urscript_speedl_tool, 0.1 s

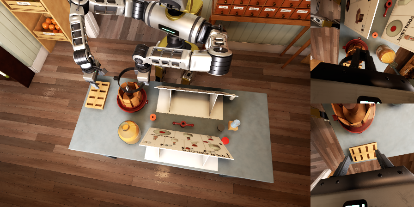R -368 839 492, 1 100 0, -15 0 -99, 76. L -90 771 440, 1 100 -1, -13 -1 -99, 16. Base. Camera 1922, -6 92 38, 100 7 0

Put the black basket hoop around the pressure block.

speedl(in_tool([0.000, 0.000, 0.000, 0.00, 0.00, 0.00]), a=5) # right
rq_move(79) # right
speedl(in_tool([-0.095, -0.021, 0.121, -0.01, 0.00, 0.06]), a=5) # left
rq_move(255) # left
set_base([0.000, 0.000, 0.00])
